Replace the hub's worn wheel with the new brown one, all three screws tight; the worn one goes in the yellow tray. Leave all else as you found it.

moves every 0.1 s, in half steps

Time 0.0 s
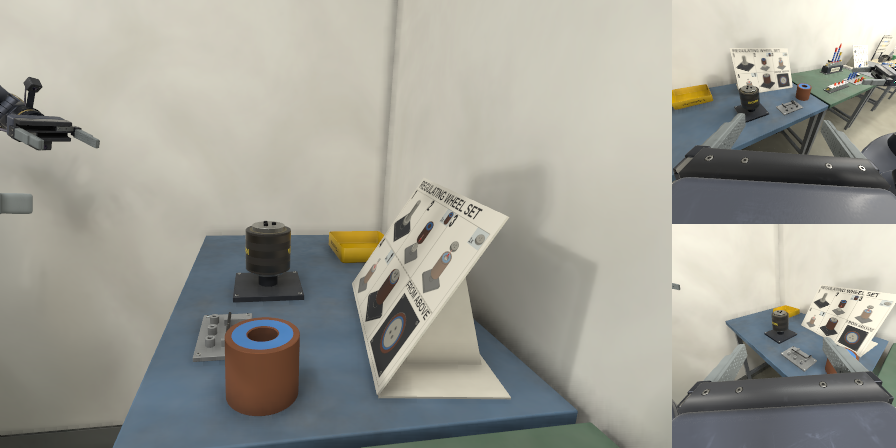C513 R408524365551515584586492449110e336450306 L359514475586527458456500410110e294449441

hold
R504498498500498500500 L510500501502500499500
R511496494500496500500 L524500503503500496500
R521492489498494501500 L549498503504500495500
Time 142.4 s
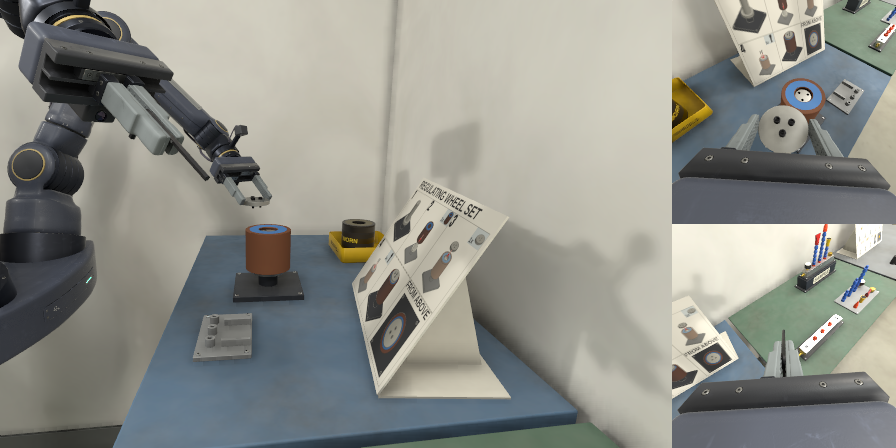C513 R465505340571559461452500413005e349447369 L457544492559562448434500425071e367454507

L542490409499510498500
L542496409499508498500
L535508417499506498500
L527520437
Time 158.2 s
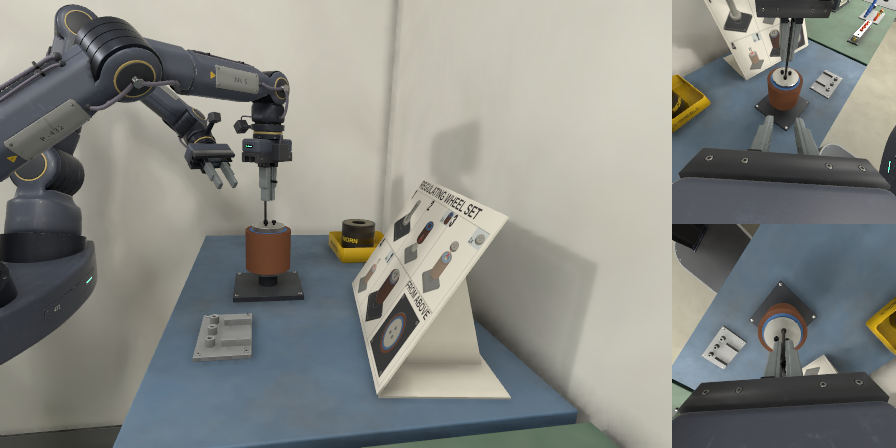C513 R466540473500600501562499578005e421479407 L437537501556561444429500429030e348451509

R494500494498616501500
R493500495498616501500
R493500495500608500500
R495500496500566500500
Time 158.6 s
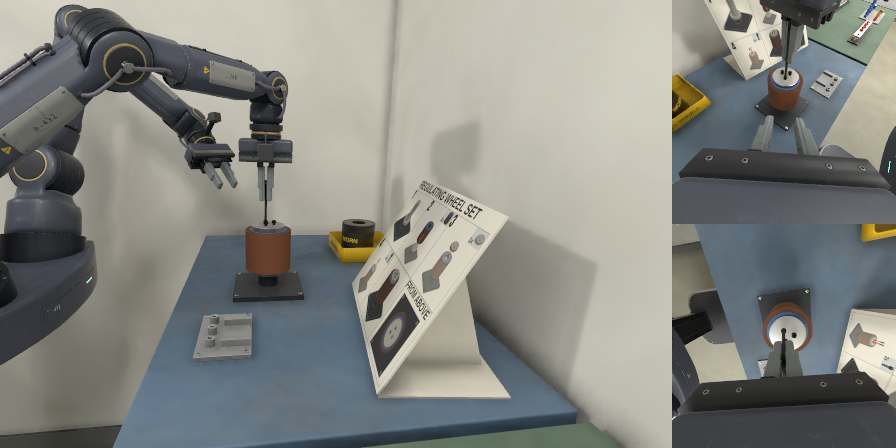C513 R464540472500600501600500504005e417475409 L437537501556561444429500429030e348451509

R498500496500522500500
hold
hold
R498492496499494498500
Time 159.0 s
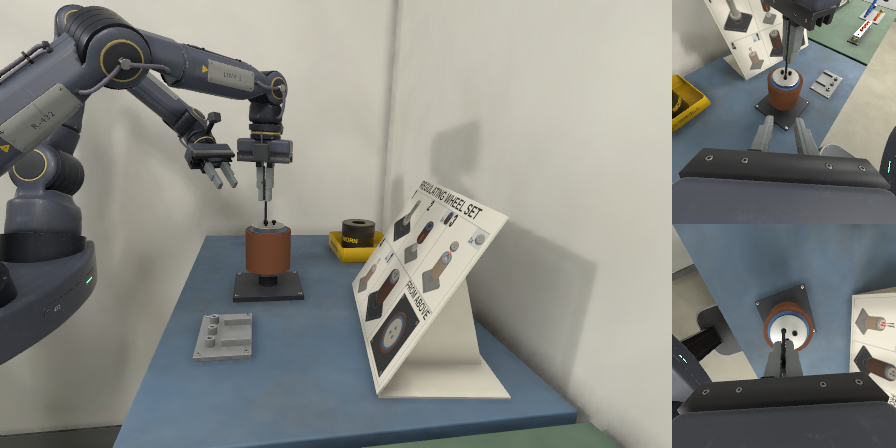C513 R464540472500600501600500494005e417475409 L437537501556561444429500429030e348451509

R499486498499482498500e506506499
R501486497500444500500
R504494498500406500500
R504498500500390500500
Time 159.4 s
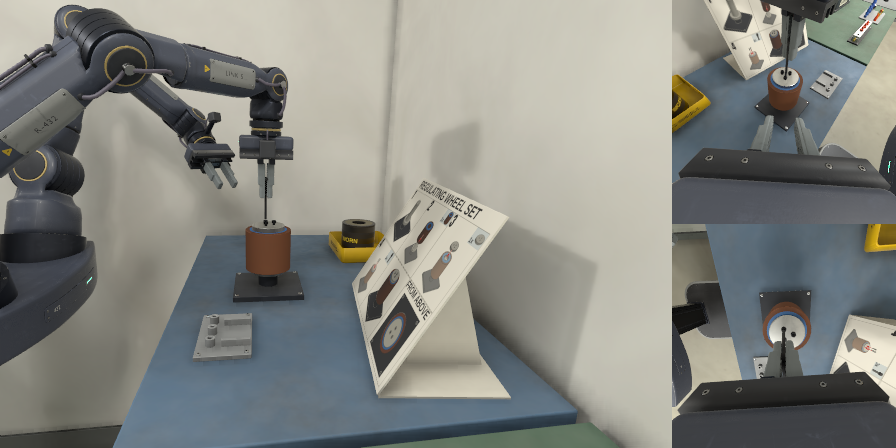C513 R465538472500600500594500533005e419477408 L437537501556561444429500429030e348451509

R503498501500386500500
R501498502500388500500
R502498504500388500500
R502498504500386500500e518520499
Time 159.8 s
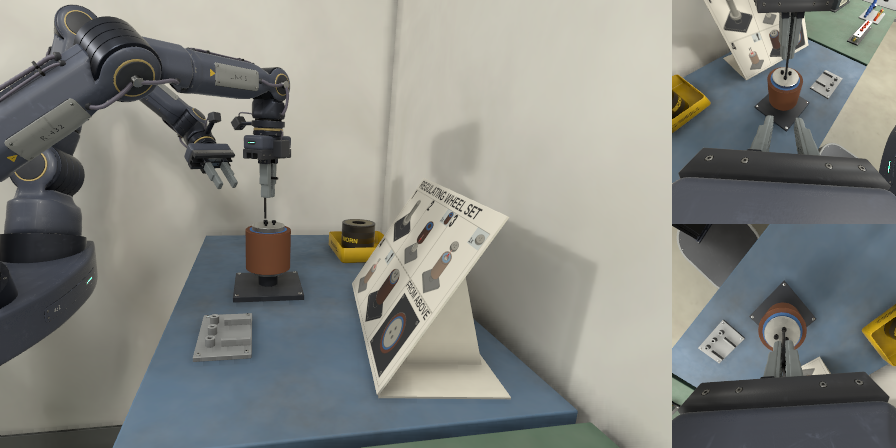C513 R466538473500600500536500593005e421480408 L437537501556561444429500429030e348451509

R499500503500390500500
R497500504500388500500
R495498503500388500500
R495498503500386500500
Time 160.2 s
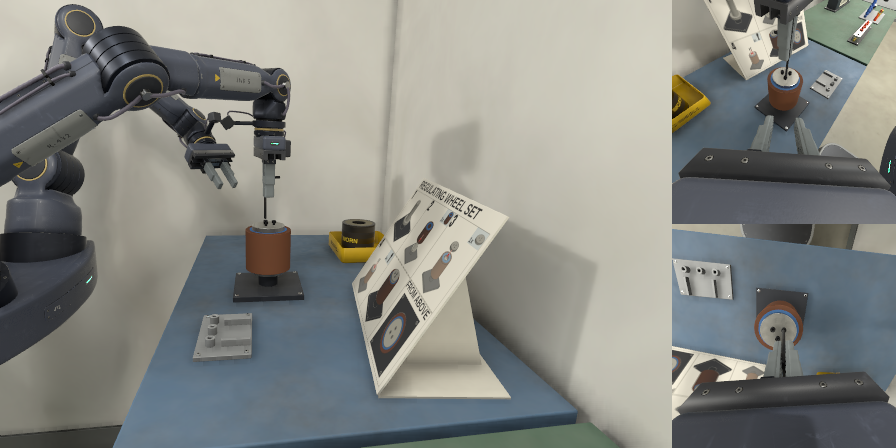C513 R466538474500600500454500589005e424482408 L437537501556561444429500429030e349451509

R495500503500386500500e511516499
R494500501500388500500
R493498499500386500500
R492496498500386500500
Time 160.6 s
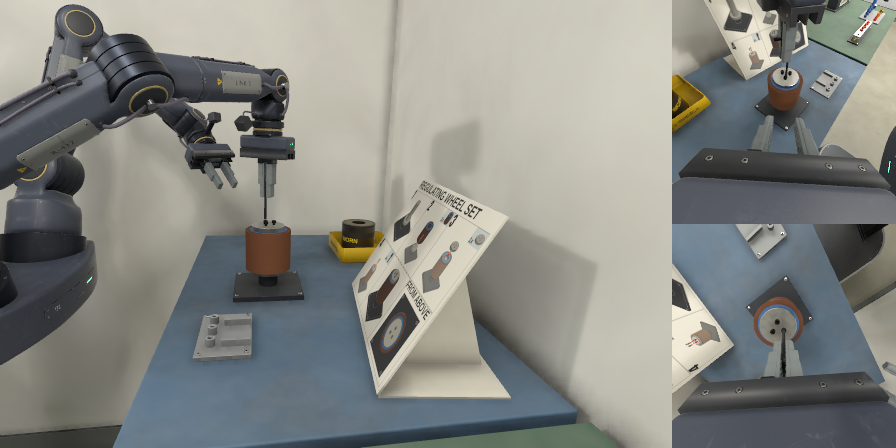C513 R465538475500600500406500533005e426485407 L437537501556561444429500429030e348451509

R492498498500390500500e510512493
R494500497500386500500
R493500495500388500500
R493498492500388500500
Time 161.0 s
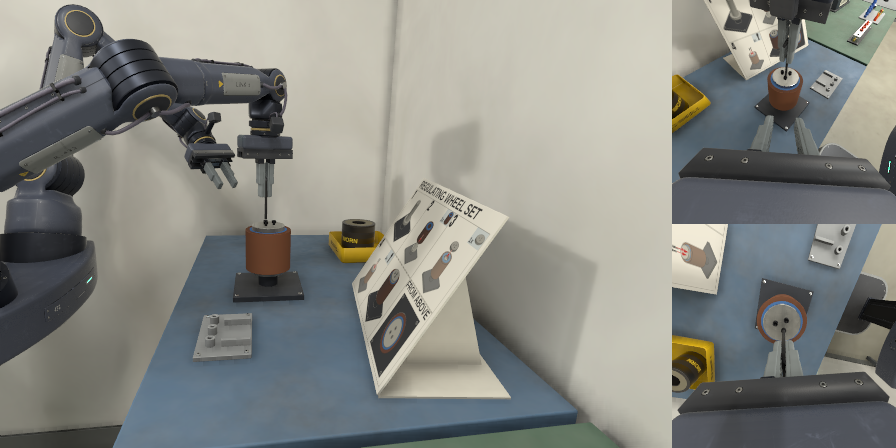C513 R464539475500600499418499442005e427487406 L437537501556561444429500429030e348451509

R494496494502386499500e511512487
R496498493502388499500
R496500493500390500500
R498498492500386500500
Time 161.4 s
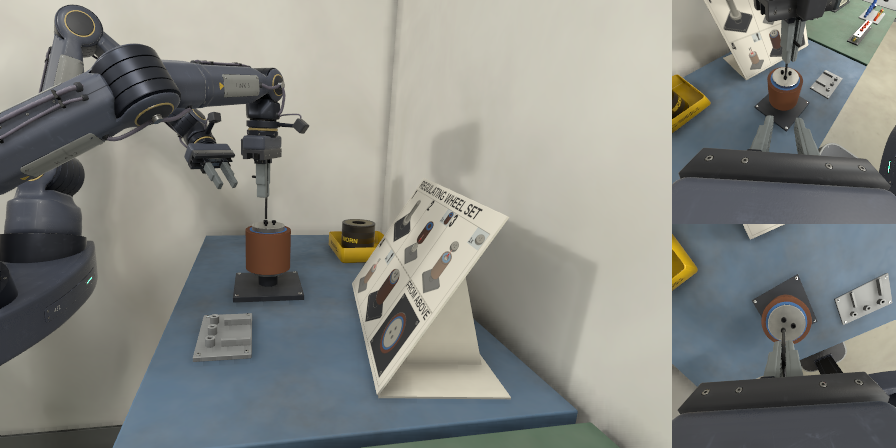C513 R463538474500600500491500400005e429489403 L437537501556561444429500429030e348451509

R500498491500394500500
R498498492500416500500
R499500494500446500500e508512498
R498506496500472500500
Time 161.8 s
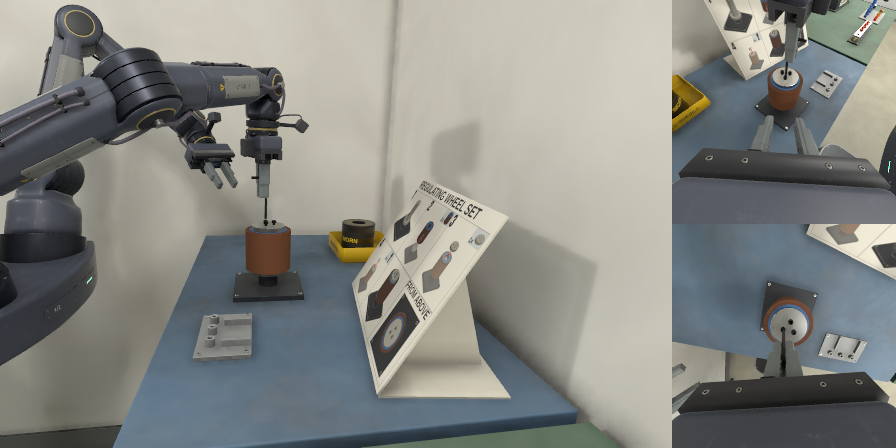C513 R463538473500600500548500412005e431490402 L437537501556561444429500429030e348451509

R499512498500492500500
R499508498500510500500
R499504498500526500500
R497500499500562500500
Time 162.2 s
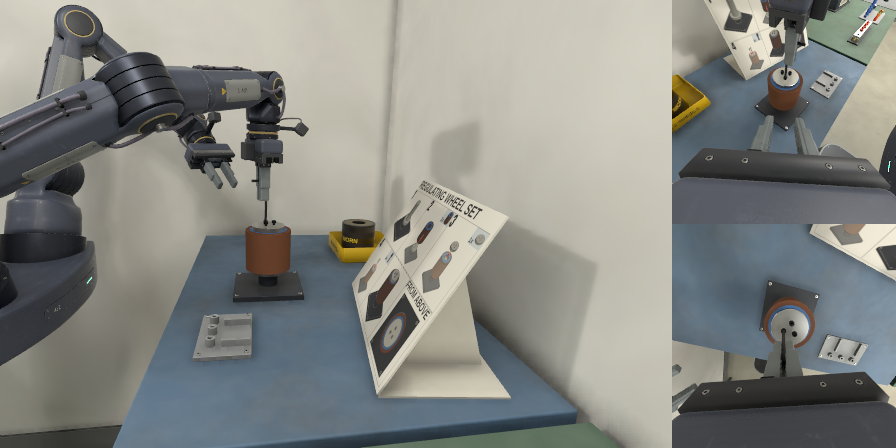C513 R463540473500600500547500412005e431491402 L437537501556561444429500429030e348451509

R496500502500596500500
R499500503500610500500e494494510
R499500503497614499500
R501500502497618499500
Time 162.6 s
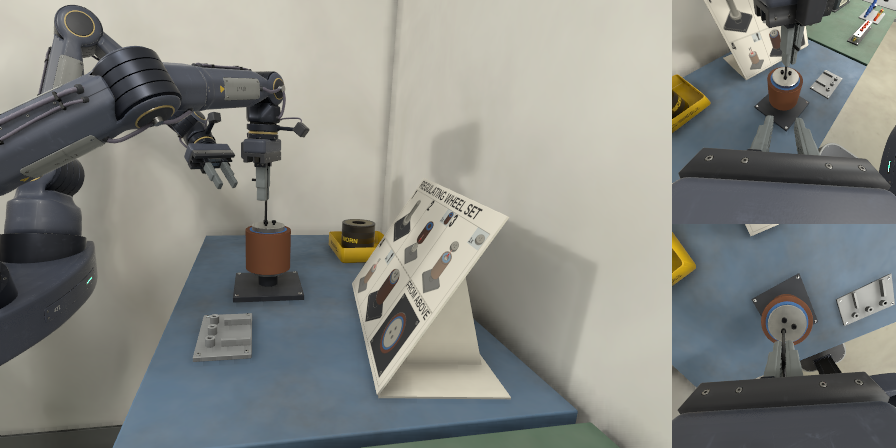C513 R463540474500600500471500404005e429489403 L437537501556561444429500429030e348451509

R503500501499618498500
R503500501500616500500e496496509
R504500500500616500500
R504500498500614500500
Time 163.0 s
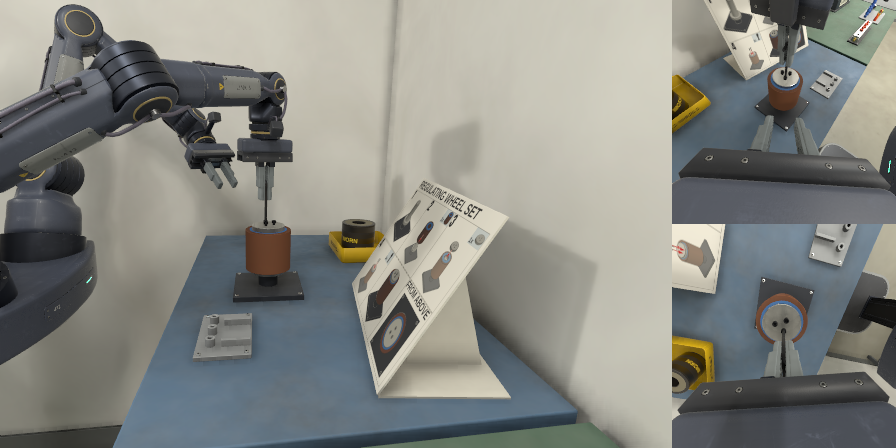C513 R464540475500600500412500452005e428487405 L437537501556561444429500429030e349451509

R505500497499616498500
R504500495497616499500
R503500494498616501500e495498507
R502500492500618500500
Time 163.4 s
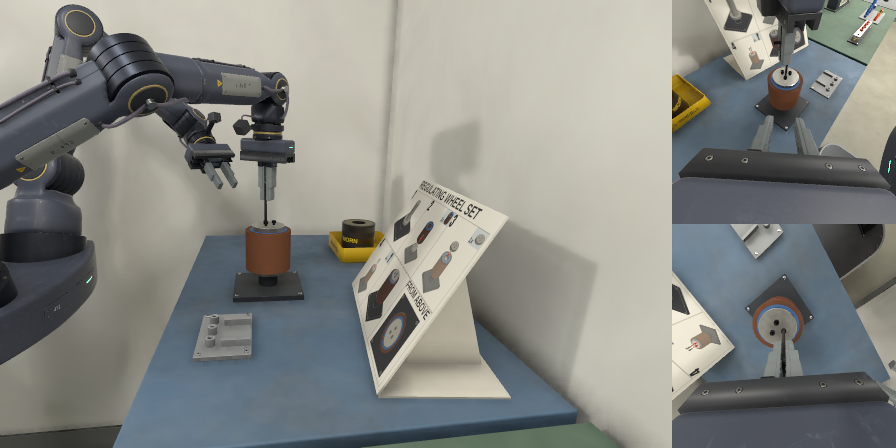C513 R465540475500600500412500547005e426485407 L437537501556561444429500429030e349451509

R502500492500614500500
R501502490498616501500
R500502491498614501500
R497500490498616501500
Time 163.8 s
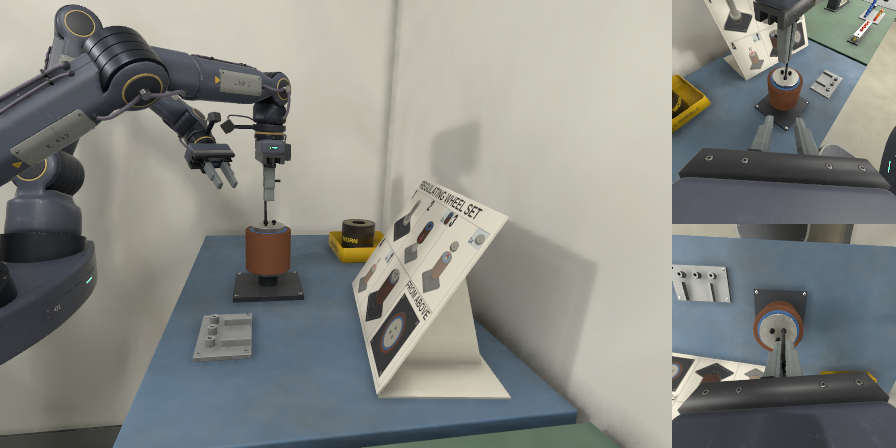C513 R466540474500600501469499595005e423482408 L437537501556561444429500429030e348451509

R497500490498616501500e492492502
R495500491498616501500e494492501
R495500491500614500500e490488503
R493500492499616498500e487486505
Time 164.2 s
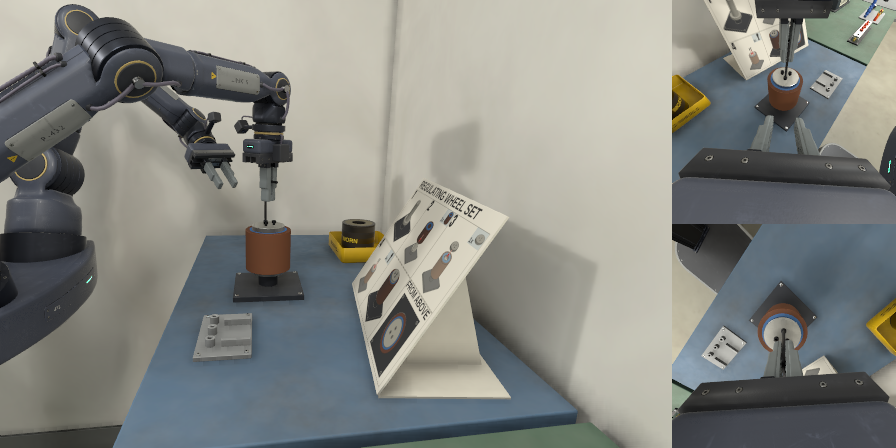C513 R466540473499600501553500585005e421479407 L437537501556561444429500429030e349451509

R492500493497616499500
R493500495500614500500
R493500495500610500500
R495500496500566500500
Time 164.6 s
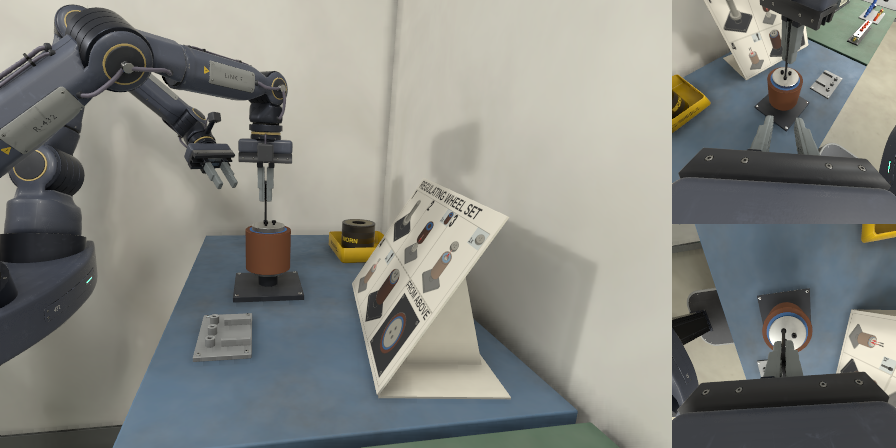C513 R464540472500600501600500505005e418476409 L437537501556561444429500429030e348451509

R496500497498524501500
hold
R498500496500500500500
hold
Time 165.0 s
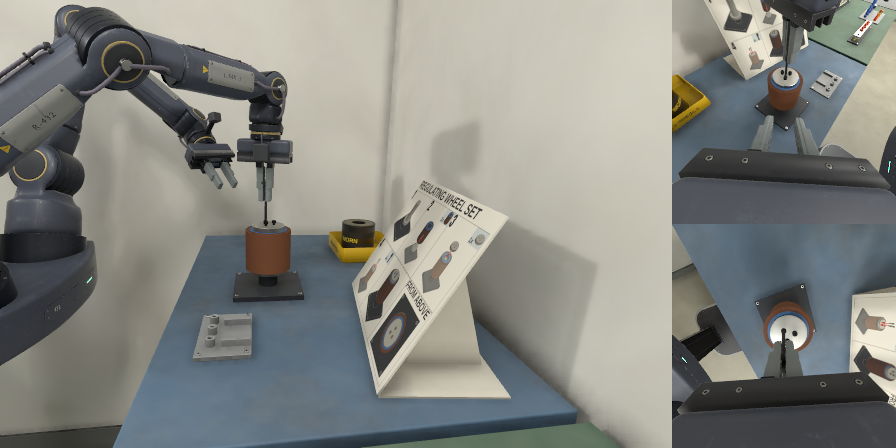C513 R464540472500600500600500494005e417475409 L437537501556561444429500429030e348451509

hold
R498492496500494500500
R499486498500482500500
R501486497500444500500
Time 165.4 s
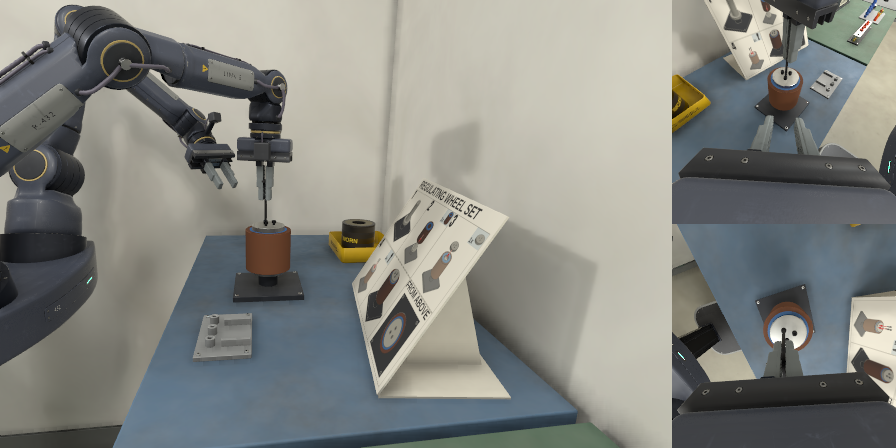C513 R464539472500600501600500500005e417475409 L437537501556561444429500429030e348451509

R504494498500406500500
R504498500500392500500e520518496
R504498503500388500500
R501500502500388500500
